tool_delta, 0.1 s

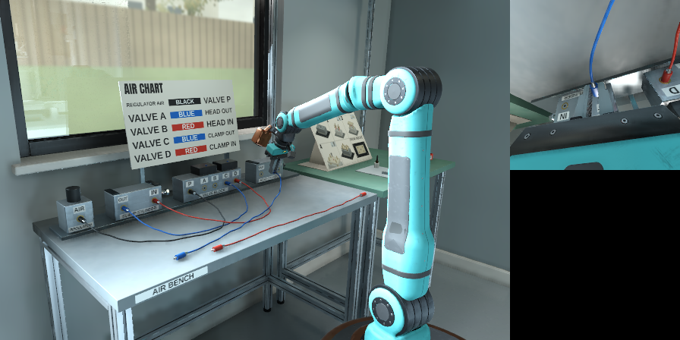R 80 400 1555, -24 91 33, -80 1 -60, 13. Camera 483, 0 25 97, 100 -1 0

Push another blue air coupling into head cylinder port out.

R488499526494500488487
